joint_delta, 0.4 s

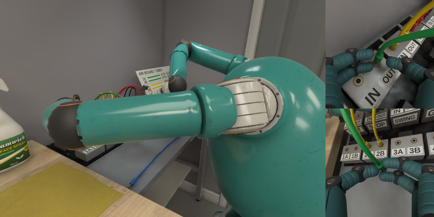R joints 122 34 -96 125 -137 77 45, 460 73 972, 72 26 -64, 7 -95 -30, 1, tips 0 -9 129, 12 12 131, -12 6 130. L joints 87 57 -73 74 -52 30 -128, 684 96 929, 44 -73 -53, -78 -60 18, 18, tips 0 18 130, 12 -16 130, -12 -17 131. Torso joints 441. Base. Camera 27 624 1262, 44 -84 -33, -88 -47 3

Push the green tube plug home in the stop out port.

R500500500500500500500499t500511492i500481485m500505504 L567475469466397597359498t500499500i500501500m500501500 B500500500
